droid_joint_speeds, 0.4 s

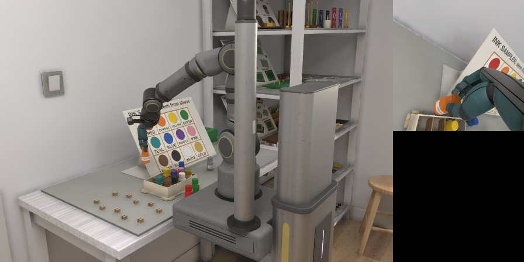R joints 14 -8 32 129 -39 37 75, 426 54 172, 1 0 -100, 87 -49 0, 16, tips 13 25 104, 17 53 105, 3 54 105. Torso joints 513. Base. Camera -536 922 559, 62 -75 -25, -77 -63 -2

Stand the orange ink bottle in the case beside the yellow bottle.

[0.21, 0.07, 0.05, 0.34, -0.50, -0.37, 0.44, 0.98, 0.000, 0.000, 0.000, 0.000, 0.000, 0.000, 0.000, 0.000, 0.000, 0.000, 0.000, 0.000, 0.000]
